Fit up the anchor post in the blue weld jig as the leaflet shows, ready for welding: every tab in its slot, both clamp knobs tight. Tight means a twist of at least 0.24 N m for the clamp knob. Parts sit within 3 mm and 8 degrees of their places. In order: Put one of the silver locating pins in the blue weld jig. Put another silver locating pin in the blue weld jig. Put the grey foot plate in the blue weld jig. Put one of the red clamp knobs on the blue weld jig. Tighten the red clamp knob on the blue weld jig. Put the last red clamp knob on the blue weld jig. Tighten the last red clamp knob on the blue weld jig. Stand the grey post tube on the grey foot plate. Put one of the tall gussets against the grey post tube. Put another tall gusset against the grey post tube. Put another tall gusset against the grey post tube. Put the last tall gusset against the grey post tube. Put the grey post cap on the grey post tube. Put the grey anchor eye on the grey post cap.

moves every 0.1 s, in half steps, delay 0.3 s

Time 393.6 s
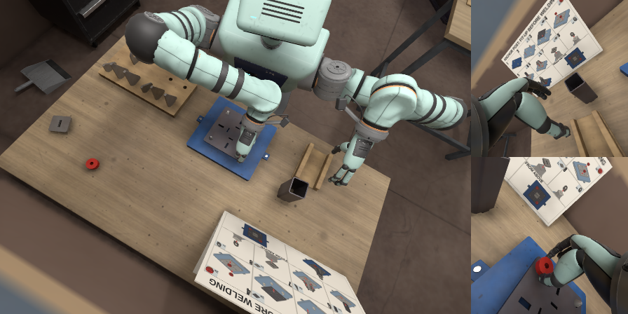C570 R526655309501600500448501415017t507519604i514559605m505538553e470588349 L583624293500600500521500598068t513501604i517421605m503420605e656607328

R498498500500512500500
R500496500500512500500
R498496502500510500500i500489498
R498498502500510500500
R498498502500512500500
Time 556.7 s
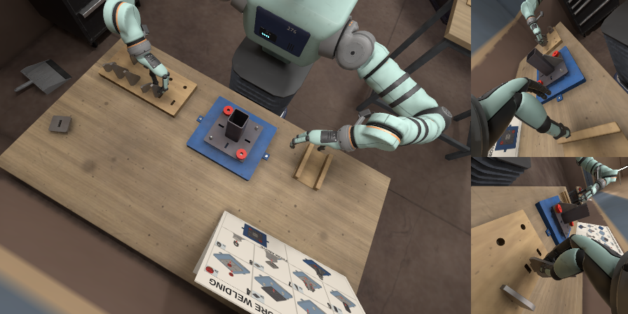C570 R459651362485595473588500452000t513533604i516546605m503546605e434609455 L574640312500600500599500483070t513502605i518419606m503419605e661620328

R534468484500480500500
R532472486500482500500
R528476488500484500500
R520480492500488498500
R514486496498494498500t501522490
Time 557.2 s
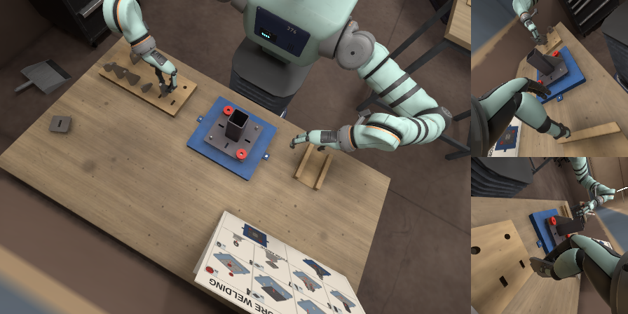C570 R468643358490595471595501468000t513533604i516546605m503546605e433611445 L574640312500600500599500483070t513502605i518419606m503419605e661620328

R508492498498498500500
hold
hold
hold
hold
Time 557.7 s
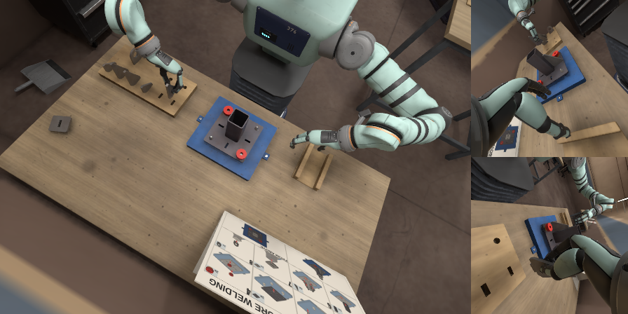C570 R471641356492595470597500474000t512533604i516546605m503546605e433612441 L574640312500600500599500483070t513502605i518419606m503419605e661620328

R502496502500496500500
R506496500500490500500
R510496496502484500500
R512496494502480500500
R514496494500478500500
R516496496500476500500
R516496496502474502500
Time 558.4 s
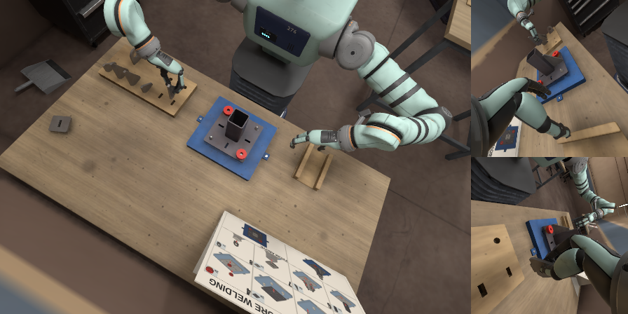C570 R472641355495595471599500483000t512533604i516546605m503546605e433613437 L574640312500600500599500483070t513502605i518419606m503419605e661620328

R516496494502476502500
R516496494500476500500
R516496494500474500500
R514496494502474500500
R514494494502474500500
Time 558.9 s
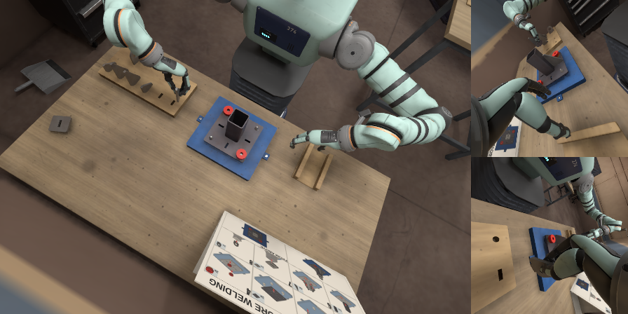C570 R477640353502596471600501509000t512533604i516546605m503546605e434613428 L574640312500600500599500483070t513502605i518419606m503419605e661620328

R514494494502476500500
R514496494500476500500
R516496494500474500500
R516496494502474500500
R514496494502476502500
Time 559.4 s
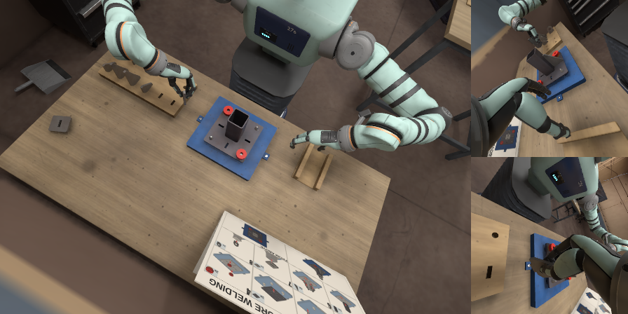C570 R481640350509596474594500533000t512533604i516546605m503546605e436613419 L574640312500600500599500483070t513502605i518419606m503419605e661620328

R514496494500476502500
R516496494500474500500
R516496494502474500500
R518498492502476500500
R522498492500476500500
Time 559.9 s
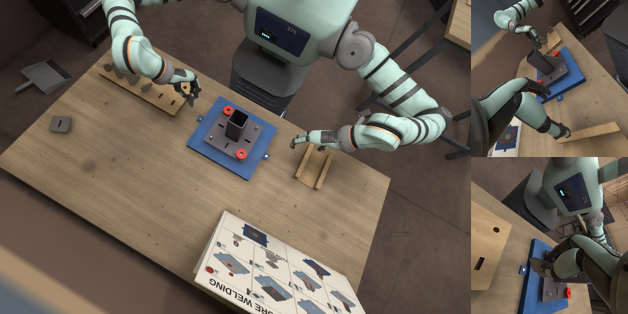C570 R485640348514597478585500553000t512533604i516546605m503546605e440611409 L574640312500600500599500483070t513502605i518419606m503419605e661620328

R526500490500474500500t500521490
R530502486500474500500
R534502486498476500500
R534502486498476500500
R534504486500474500500
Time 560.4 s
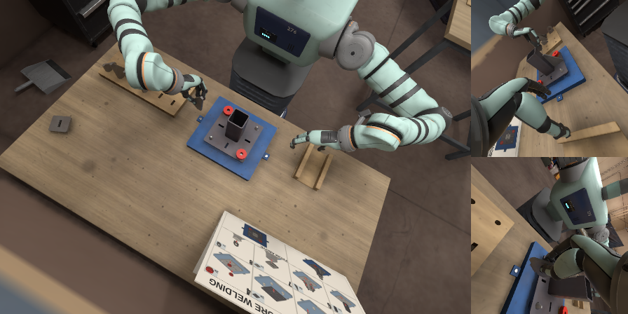C570 R492641344520597484567498574000t512533604i516546605m503546605e446608399 L574640312500600500599500483070t513502605i518419606m503419605e661620328

R534506484500474500500
R534506484498476500500
R534510486498478500500
R532520486498486500500
R530526486498494500500
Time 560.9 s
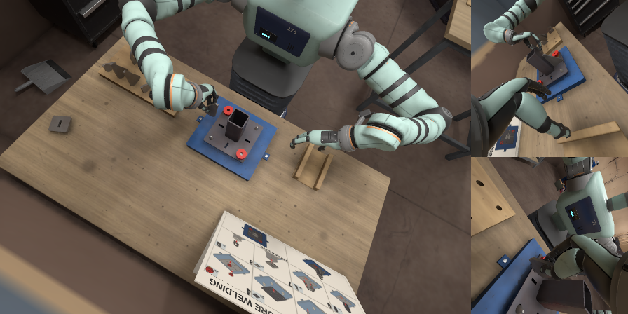C570 R501643340523597489549498587000t512533604i516546605m503546605e456606388 L574640312500600500599500483070t513502605i518419606m503419605e661620328

R522524490
R512516496
R506506500
hold
hold
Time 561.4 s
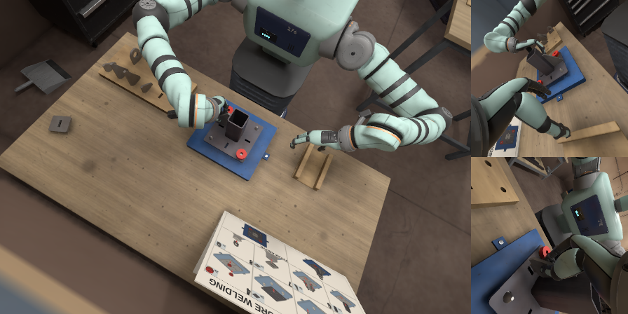C570 R509650336524597491540499591000t512533604i516546605m503546605e462608383 L574640312500600500599500483070t513502605i518419606m503419605e661620328

hold
hold
R498496504
hold
hold
hold
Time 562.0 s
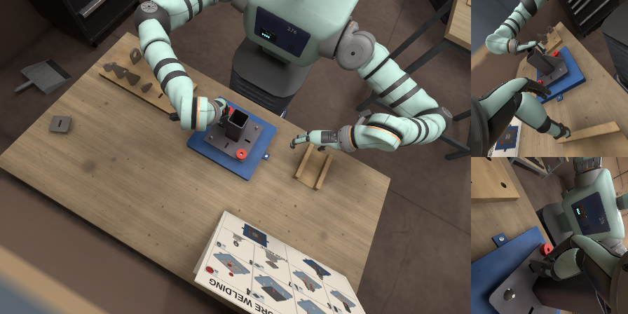C570 R509650335524597490541499591000t512533604i516546605m503546605e462609383 L574640312500600500599500483070t513502605i518419606m503419605e661620328

R500498504502502498500
R502500504504506494500
R502500502502506494500
R502502502
hold
R500500502
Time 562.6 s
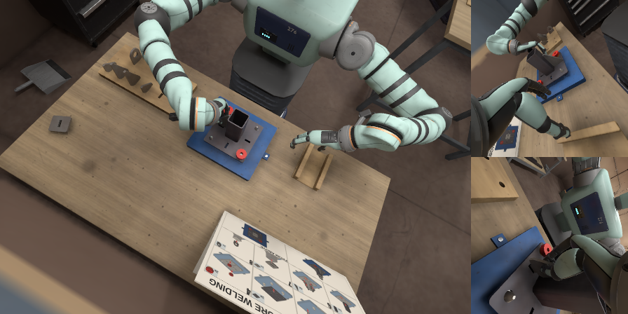C570 R509650336526596491543496590000t512533604i516546605m503546605e461610383 L574640312500600500599500483070t513502605i518419606m503419605e661620328

R500500502
R500500504
R500502504
R500504504
R500496504
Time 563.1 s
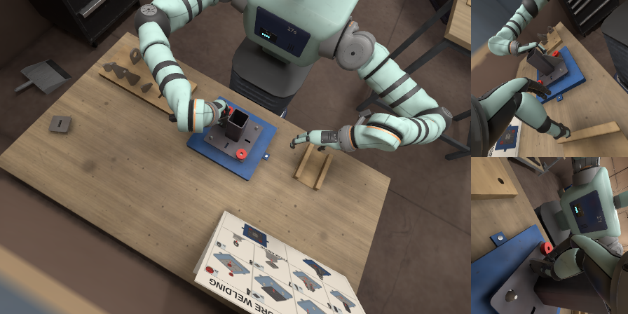C570 R510651335527596491543496590000t512533604i516546605m503546605e461611383 L574640312500600500599500483070t513502605i518419606m503419605e661620328

hold
hold
hold
hold
hold
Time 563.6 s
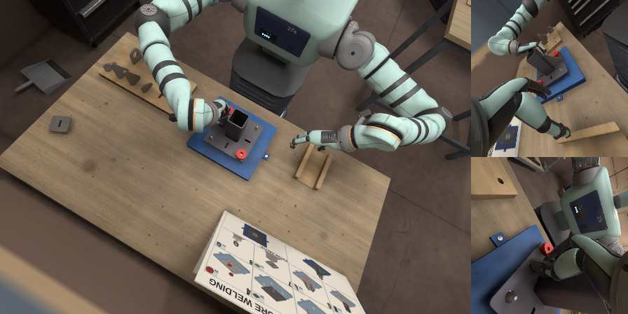C570 R509651335527596491544496590000t512533604i516545605m503546605e461611383 L574640312500600500599500483070t513502605i518419606m503419605e661620328

R500496502
R498496502
hold
R498496504
R498498504
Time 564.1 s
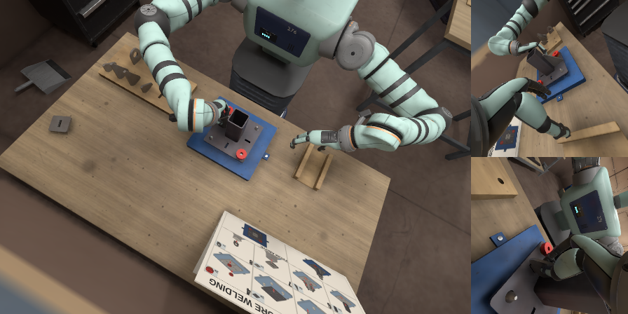C570 R509651335527596491543496590000t512533604i516545605m503546605e461611383 L574640312500600500599500483070t513502605i518419606m503419605e661620328

hold
R500500504
R500500504
R498500502
R498500502
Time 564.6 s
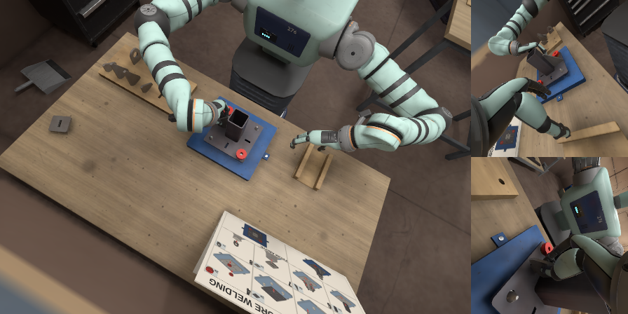C570 R509651335527596491543496590000t512533604i516545605m503546605e461611383 L574640312500600500599500483070t513502605i518419606m503419605e661620328

R500500504
R500502504
hold
R500500502
R500502502
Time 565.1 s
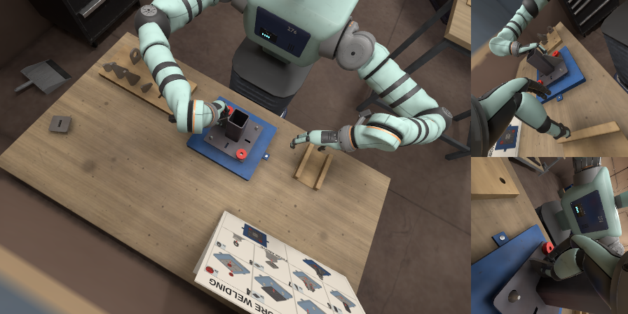C570 R509652335527596491544496590000t512533604i516545605m503546605e461611383 L574640312500600500599500483070t513502605i518419606m503419605e661620328

hold
R500496502
hold
R500498504
hold
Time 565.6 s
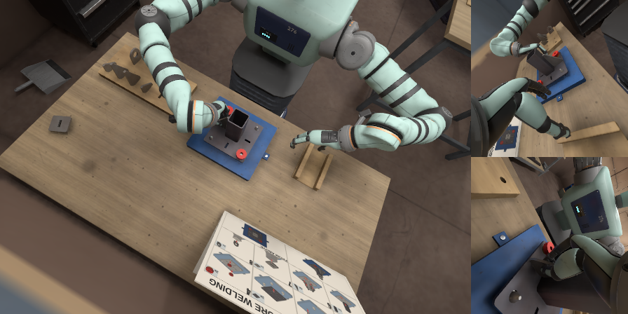C570 R509652335527596491544496590000t512533604i516545605m503546605e461611383 L574640312500600500599500483070t513502605i518419606m503419605e661620328

hold
hold
hold
R500498502
R500500502
R500502504
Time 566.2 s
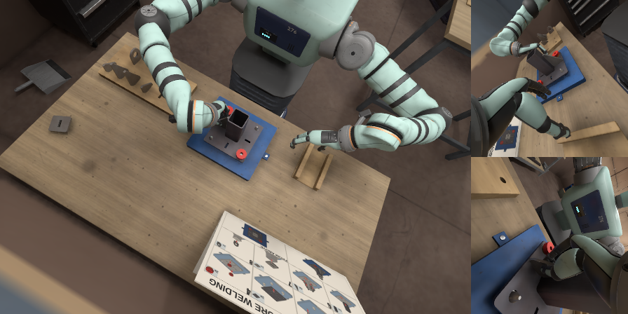C570 R509653335527596491544496590000t512533604i516545605m503546605e461611383 L574640312500600500599500483070t513502605i518419606m503419605e661620328

R500502504
Rt502521491i500483492m501493497
hold
hold
hold
